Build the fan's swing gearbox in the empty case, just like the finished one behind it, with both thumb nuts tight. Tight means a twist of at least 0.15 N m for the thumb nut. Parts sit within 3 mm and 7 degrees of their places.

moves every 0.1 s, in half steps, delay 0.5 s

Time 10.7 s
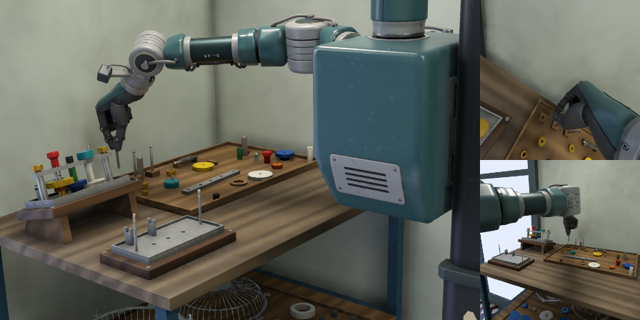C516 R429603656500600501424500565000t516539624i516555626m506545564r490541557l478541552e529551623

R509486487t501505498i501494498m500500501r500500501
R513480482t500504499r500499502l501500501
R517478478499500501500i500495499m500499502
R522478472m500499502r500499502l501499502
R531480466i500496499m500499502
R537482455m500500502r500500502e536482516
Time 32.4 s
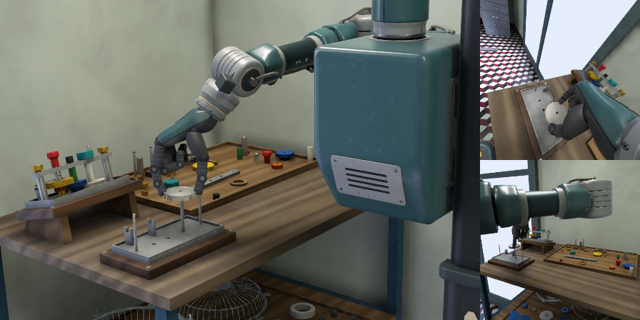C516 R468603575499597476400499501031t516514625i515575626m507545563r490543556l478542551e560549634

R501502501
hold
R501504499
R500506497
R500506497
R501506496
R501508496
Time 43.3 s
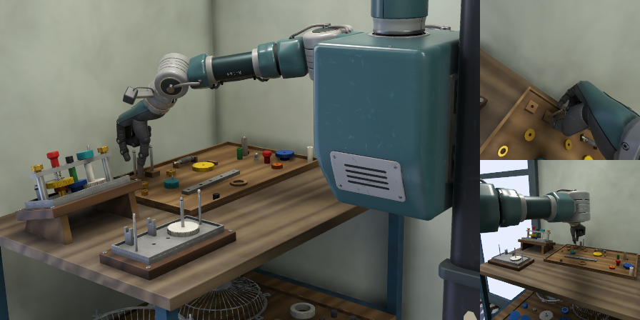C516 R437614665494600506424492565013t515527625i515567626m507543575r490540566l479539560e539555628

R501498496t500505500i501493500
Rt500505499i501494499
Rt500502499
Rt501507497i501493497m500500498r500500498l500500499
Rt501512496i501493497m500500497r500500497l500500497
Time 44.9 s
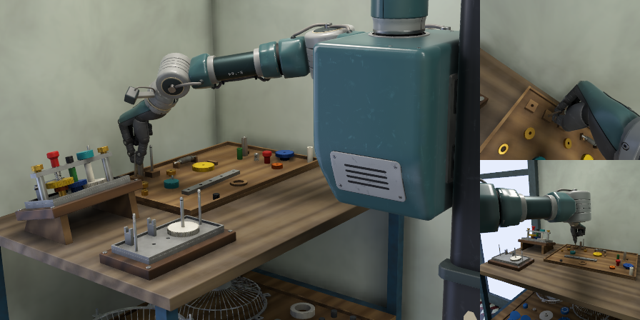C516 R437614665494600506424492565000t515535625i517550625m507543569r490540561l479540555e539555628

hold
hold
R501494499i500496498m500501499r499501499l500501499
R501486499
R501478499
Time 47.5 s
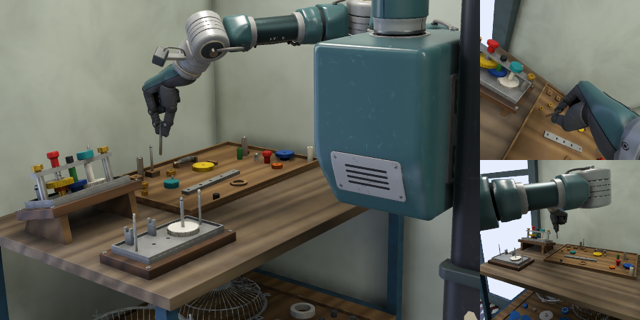C516 R456590630494600506424491565000t516535625i517550625m507545563r490543556l478542550e559542634

R492496418
R491498420
R491500420
R492502421
R494504420
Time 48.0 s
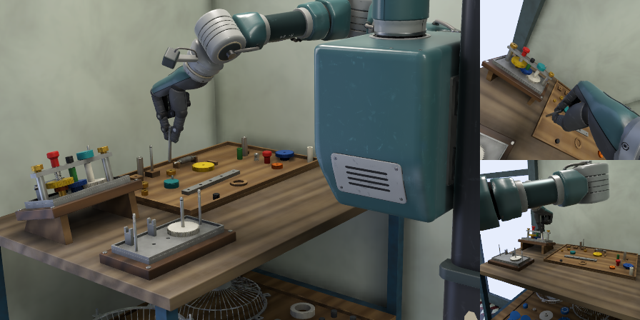C516 R461588609494600506424491565000t516535625i517550625m507545563r490543556l478542550e555538632

R497506419
R508510422
R518518428
R521534446
R518546465
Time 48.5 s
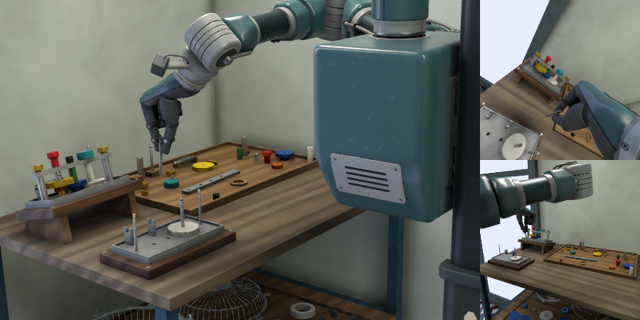C516 R459588588494600506424492565000t516535625i517550625m507545563r490543556l478542550e540536627

R510550482
R505546491
R503540497
R501532499
R501524499
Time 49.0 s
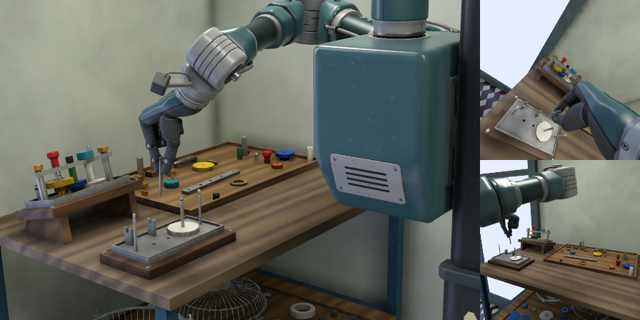C516 R461593569494600506424491565000t516535625i517550625m507545563r490543556l478542550e527537620

R500516497
R500508497
hold
hold
R500500500499500499500
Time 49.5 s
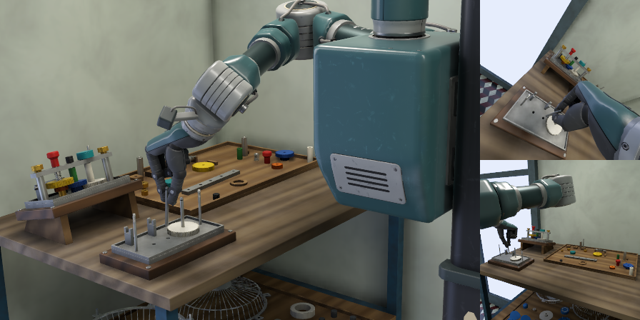C516 R463605567494600506424492565000t516535625i517550625m507545563r490543556l478542550e525543620

R499502501496500496500
R496506502494500495500
R495506503493500493500
R493506505493500493500
R496504504491500495500
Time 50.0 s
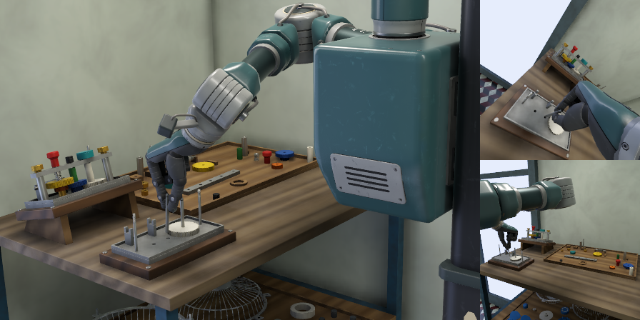C516 R463607567494600506424492565000t516535625i517550625m507545563r490543556l478542550e524545620

hold
hold
hold
hold
R501498499501500499500
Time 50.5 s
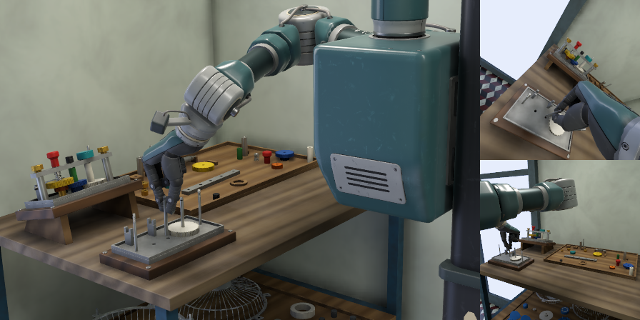C516 R462609569500600499424500565000t516535625i517550625m507545563r490543556l478542550e526546621

R503498500
hold
R500500497
R500502497
R500504497
R501504499
R501504499
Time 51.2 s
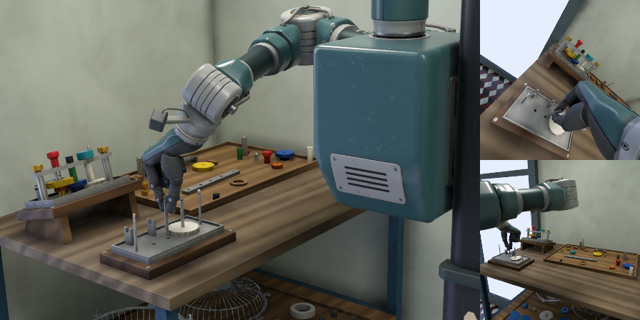C516 R462608569501600498424502565000t516535625i517550625m507545563r490543556l478542550e527546622

R500506497
R500506497
R500506497
R501506496
R501504496
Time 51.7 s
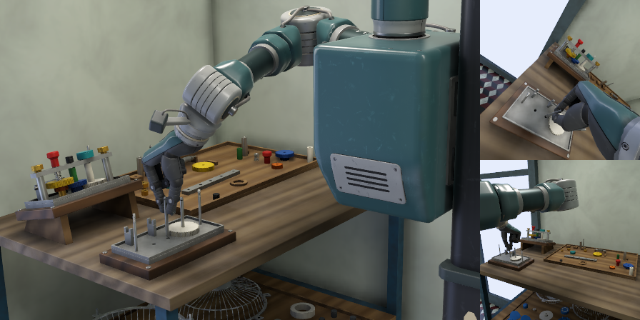C516 R462609569501600498424502565000t516535625i517550625m507545563r490543556l478542550e527546622

R501504499
R501504499
R501504499
R500502497t501514496
hold
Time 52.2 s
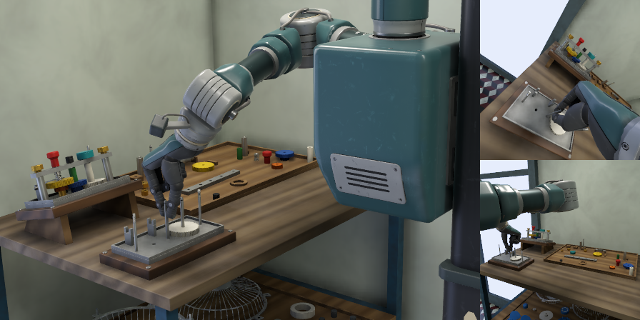C516 R462611569501600498424502565000t516535625i517550625m507545563r490543556l478542550e527547622

R500502497
hold
hold
Rt501507498i500498499
Rt500499500i500501500
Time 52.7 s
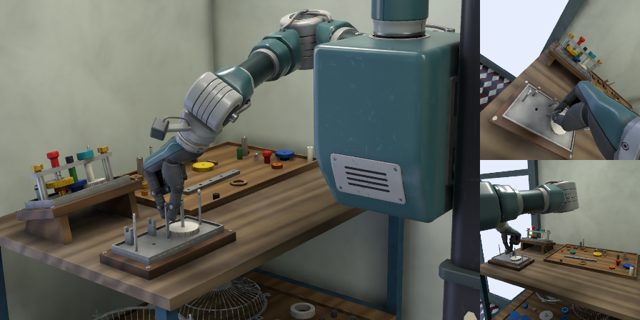C516 R462612569501600498424502565000t516536625i517550625m507545563r490543556l478542550e527548622

hold
Rt500499500i500502501
Rt500499500i499504501
Rt500499499i499505501
Rt500493499i498514500m500499504r500500503l500498503
Rt500489499i498520501m500498507r500499504l500499503
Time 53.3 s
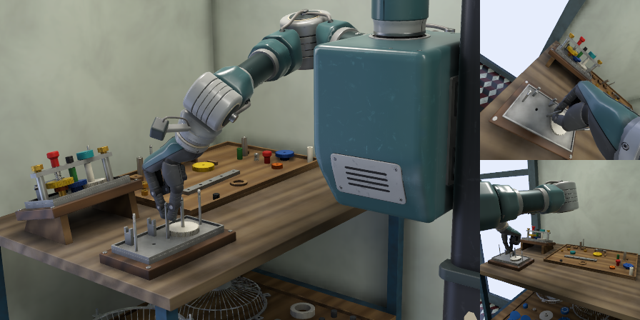C516 R462612569501600498424502565000t515534625i517551625m507545563r490543556l478542550e527548622

Rt500489500i499517499m500499508r500497505l501498506
Rt500494500i499509499m500500504r500498506l501499503
Rt500499500i500502499m499501503r500500504l501498503
Rt500502500m500500502r500501503l501499503
R500494497r500500502
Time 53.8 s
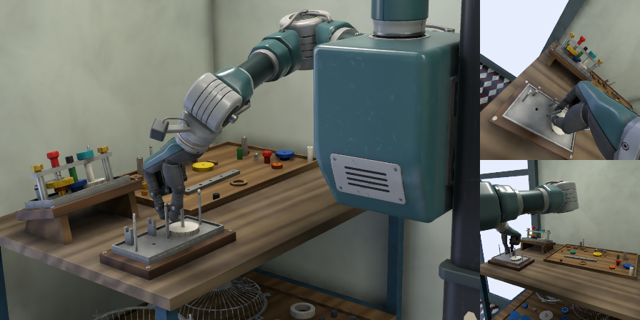C516 R462612569501600498424502565006t515530624i516557626m507545565r490543557l478541552e527548622

R500486497t500502500m500500502l500500502
R501476496r500499501
R500466497m500500502r500500501l500500501
R500460497r500500501
R501460496
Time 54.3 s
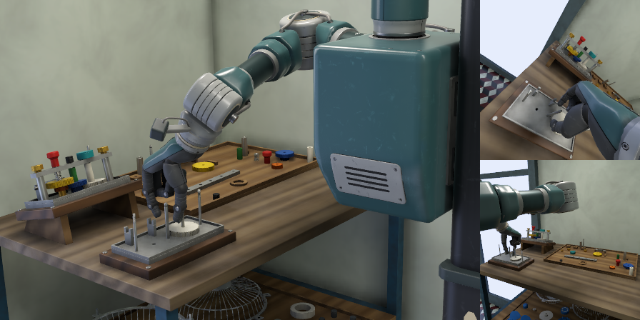C516 R462612569501600498424502565019t515523624i515570625m506544572r490541564l479539558e527548622

R501470496
R500484497
hold
hold
hold
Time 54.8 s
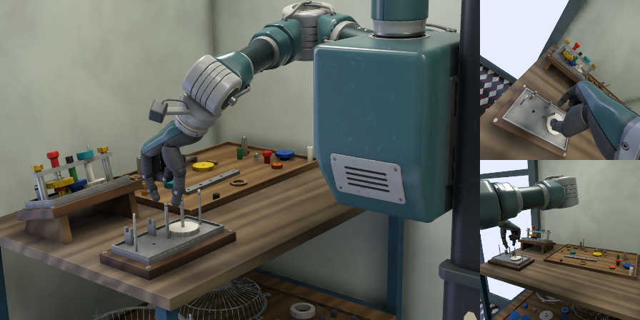C516 R462604569501600498424502565018t515524624i515570625m507544574r490540566l479539559e528544622

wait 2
Re501466496
R501500496e501434487
Re499422480
Re500422476
Re500422470
Re499426465
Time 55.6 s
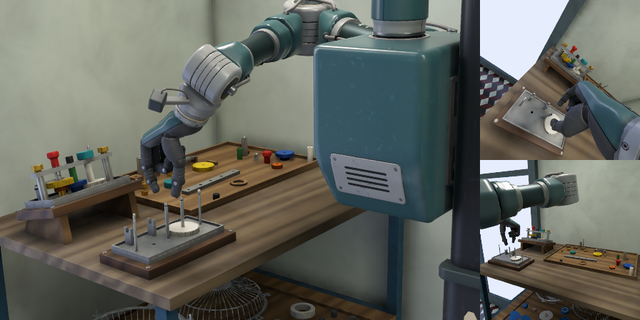C516 R462601569501600498424502565018t515524624i515570625m507544574r490540566l479539559e528542622

Re498426460
Re497432458
Re500458470
hold
hold
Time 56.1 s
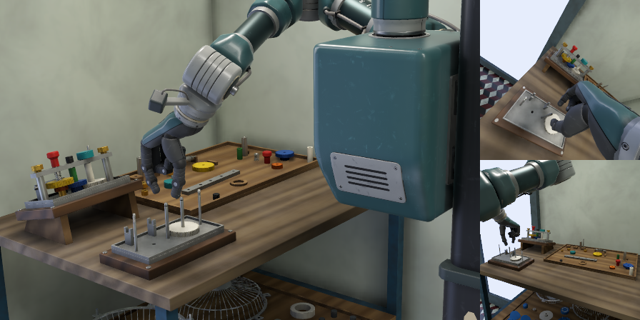C516 R462601569501600498424502565018t515524624i515570625m507544574r490540566l479539559e527522616

hold
R500500497
R500500500t500497500i500503500
R503496508t500491500i500509500
R504492520t500489500i500511500
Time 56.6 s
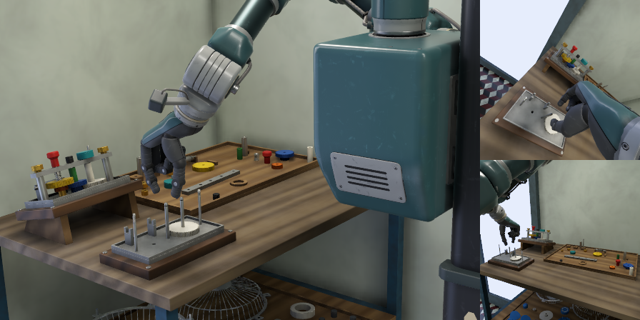C516 R462601569501600498424502565018t515524624i515570625m507544574r490540566l479539559e527508607

R509490532
R511488545500502500500
R512482559500508503500
R514478571500512503500e556492528
R519480578500514503500
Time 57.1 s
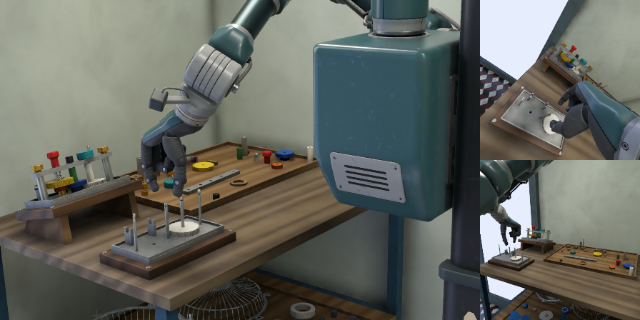C516 R463601570501600498424502565025t515519624i515575625m507544574r490540566l479539559e528508608

R520482580500516503500
R523490582500516503500e562524539
R525498584500516503500e564538543
R528504583500516503500e564550543
R530504580500516503500e563550537
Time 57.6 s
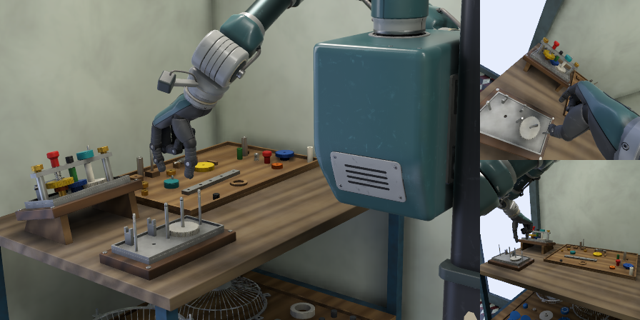C516 R466596586499600497428501569035t515513624i515581625m507544574r490540566l479539559e540507615

R533502580500518503500
R532500579500518503500e558538522
R529500579501516501500e556544521
R529502582500516503500
R531502583500516503500
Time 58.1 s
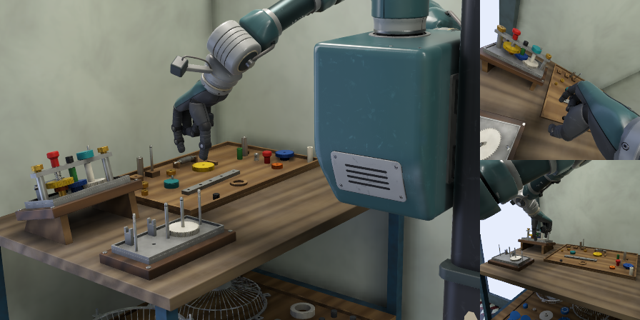C516 R473595610496600497439500580035t515513624i515581625m507544574r490540566l479539559e557514625

R532502582500516503500
R533504580502516504500e546534509
R536504580502516504500
R543506578500516503500
R547508574500516503500
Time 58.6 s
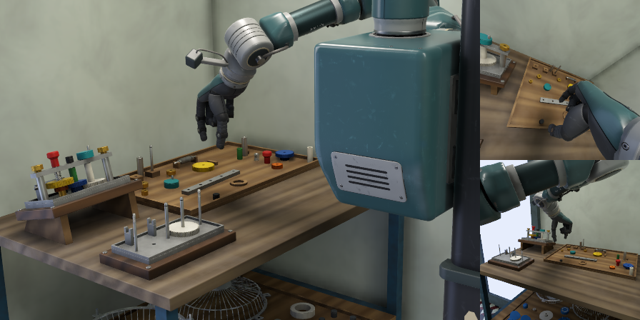C516 R481596633493600497453499588035t515513624i515581625m507544574r490540566l479539559e573525631

R548506572500518503500
R547506571500518503500
R547506571500516503500
R548506572501516501500
R548506572501516501500
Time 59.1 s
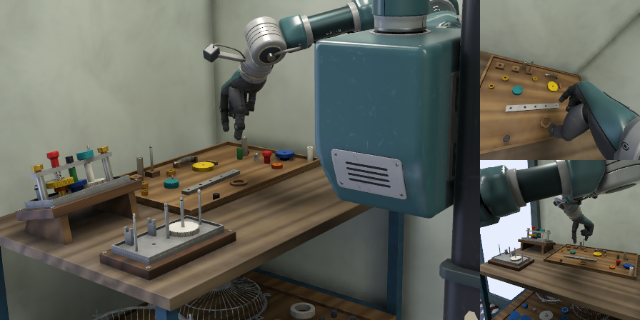C516 R491597655490599498466498594035t515513624i515581625m507544574r490540566l479539559e586532632

R548506569502516504500e522524496
R547508568502516504500
R547510568500516503500
R545514567
R545524564501504501500
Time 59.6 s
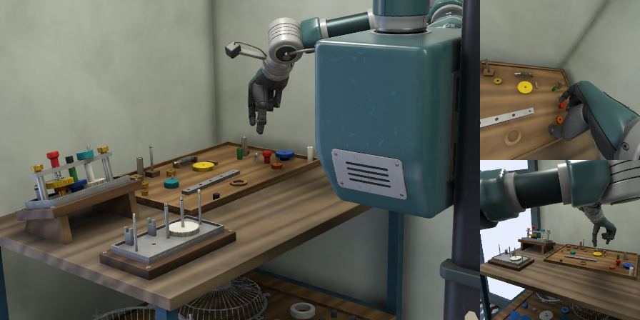C516 R504600676488599500482498598035t515513624i515581625m507544574r490540566l479539559e595537631

R531538546
R517550523
R506550508
R503542500
R501532496
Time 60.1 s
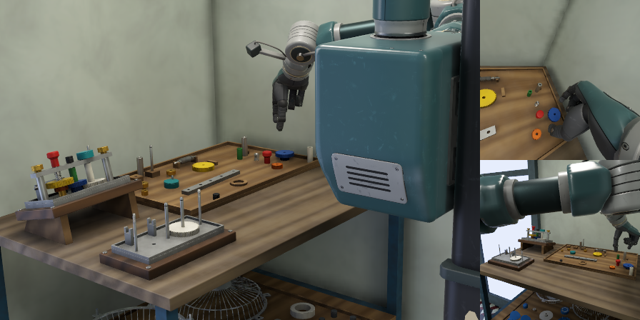C516 R517603695485599501493498600035t515513624i515581625m507544574r490540566l479539559e599542631

R501524493
R500512494
hold
hold
hold
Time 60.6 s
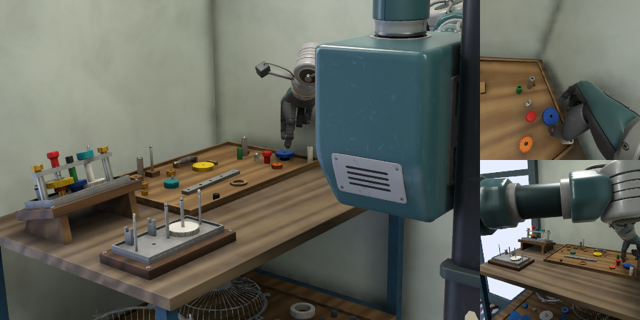C516 R521616700485599501494498600035t515513624i515581625m507544574r490540566l479539559e598545631

R500500497
R498504496
R498506493
R498508493
R497508495
R497508495
R498508496
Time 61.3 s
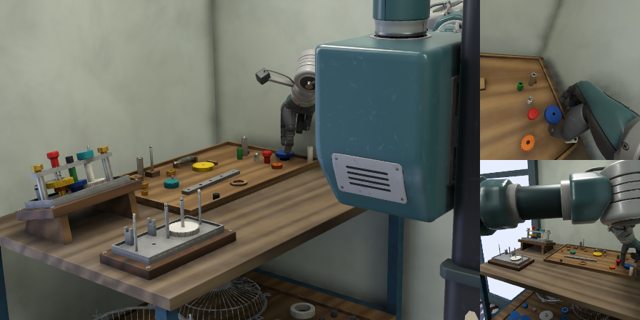C516 R520618700485599502494497600035t515513624i515581625m507544574r490540566l479539559e597546632

R500508497
R501504499
R501500499
hold
R500498497
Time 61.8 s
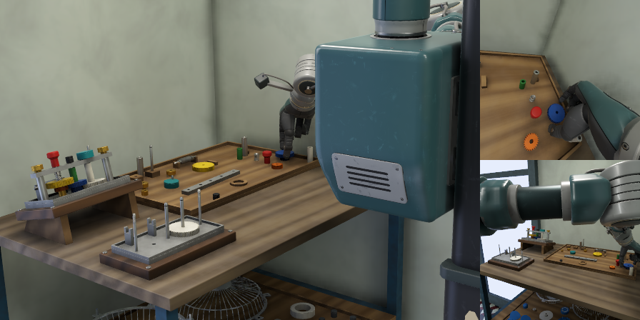C516 R520621699485599502494497600035t515513624i515581625m507544574r490540566l479539559e597547632

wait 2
Rt500506500i500495500
hold
Rt500506500i500495500
Rt500504500i500495500
Rt500504500i500495500
Ri500495500
Rt500504500i500495500
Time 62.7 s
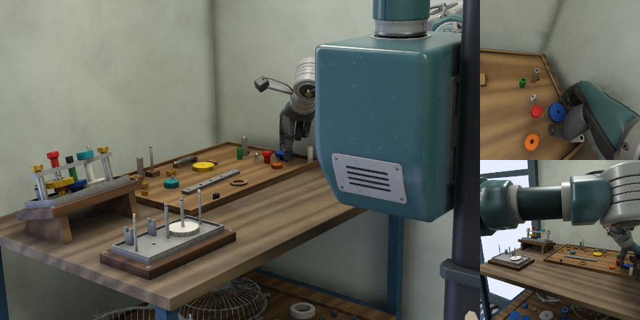C516 R520622700485599502494497600034t515514624i515581625m507544574r490540566l479539559e596547632

Rt500502500i500497500
R500498497t501507499i501493499m500500498r500500498l500501498
Rt501510498i501491498m500500497r500500497l501500497
Rm500500497
Rt500511498i501489498m500500497r500500497l501501497
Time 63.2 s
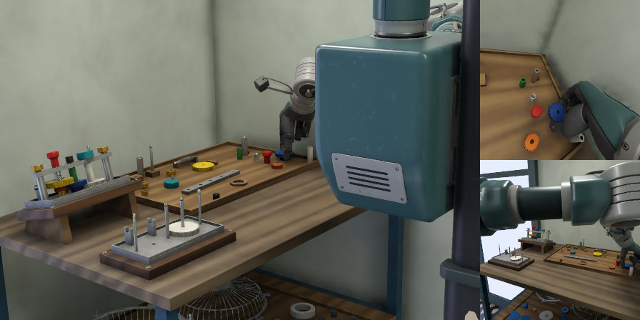C516 R520622700485599502494497600023t515520624i515573625m507544574r490540566l479539559e596547632

Rm500500497r500500497l501500497
Rm500500497
Rm500500497r500500497l500500498
hold
Rm500500497r500501497l500501498
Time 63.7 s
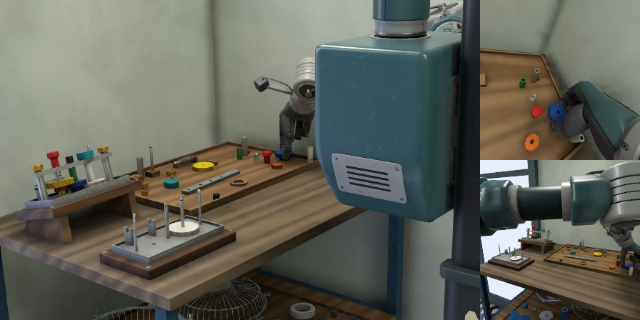C516 R520622700485599502494497600021t515522624i515572625m507544571r490540563l479539557e596547632

hold
Rm500500497r500501498
Rr500501498l500501499
hold
Rm500501498
Rm500501499r499501499l500501499
R500496497
R499488499e494490500
